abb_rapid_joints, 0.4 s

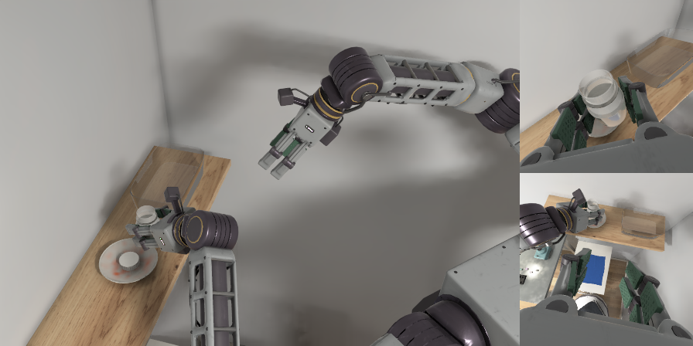R joints 119 -8 -71 71 -85 84 -134, 456 296 291, 34 44 -84, 66 -74 -12, 60. L joints -11 72 33 123 -133 74 41, 571 542 114, 80 29 -53, 34 -94 -1, 50. Torso joints 426. Camera -308 763 1054, 65 -36 -67, -49 -87 0
T_ROB_R: MoveAbsJ [119.2,-8.2,-70.9,70.9,-85.0,83.7,-133.6], vmax, fine, tool0;
T_ROB_R: g_MoveTo 60.2;
T_ROB_L: MoveAbsJ [-10.7,72.2,33.4,123.4,-132.6,73.9,40.6], vmax, fine, tool0;
T_ROB_L: g_MoveTo 50.5;
Set_torso [426.4];

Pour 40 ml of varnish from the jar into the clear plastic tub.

T_ROB_R: MoveAbsJ [119.1,-8.2,-70.9,70.9,-85.0,83.7,-133.6], vmax, fine, tool0;
T_ROB_L: MoveAbsJ [-7.4,85.9,23.9,116.7,-119.5,58.2,41.0], vmax, fine, tool0;
T_ROB_L: g_MoveTo 40.9;
